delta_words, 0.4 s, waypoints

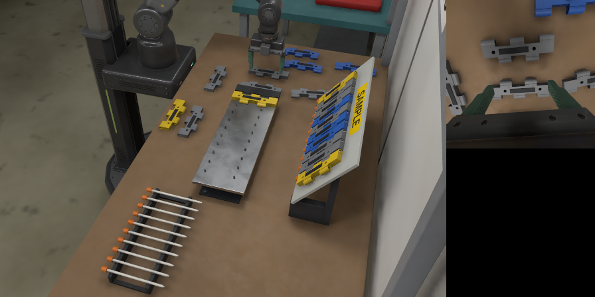R 140 935 1350, -1 100 -1, 96 1 -28, 98. Base. Camera 1009, -1 70 71, 100 1 0

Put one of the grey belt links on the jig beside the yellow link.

R right 12 down 21 away 40 ccw 1 tipright 1 B500500500
